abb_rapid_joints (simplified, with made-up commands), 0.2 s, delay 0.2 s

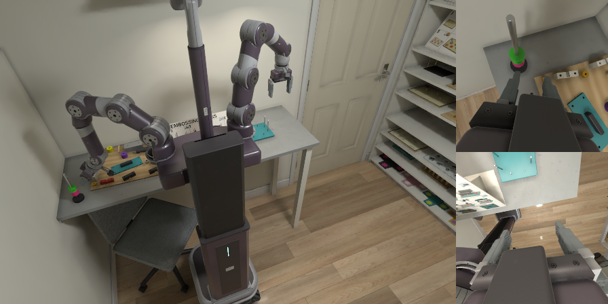R joints 59 12 -2 118 0 52 -59, 230 -470 387, 0 0 -100, 0 -100 0, 94. L joints 62 48 26 107 -2 -41 0, 275 586 116, 32 55 -77, 87 -50 0, 48. Torso joints 958. Base. Camera -912 182 1094, 73 -22 -65, -33 -94 -5
T_ROB_R: MoveAbsJ [59.0,11.8,-2.3,118.0,-0.1,52.5,-58.9], v10, fine, tool0;
T_ROB_R: g_MoveTo 94.0;
T_ROB_L: MoveAbsJ [62.3,47.6,26.4,107.2,-2.3,-41.1,0.1], v10, fine, tool0;
T_ROB_L: g_MoveTo 48.4;
Set_torso [958.1];
Set_base [0.0,0.0,0.0];

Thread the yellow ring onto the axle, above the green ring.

T_ROB_L: MoveAbsJ [52.7,44.7,26.5,109.0,-0.4,-40.0,-0.1], v200, fine, tool0;
Set_base [-0.1,-0.1,0.0];
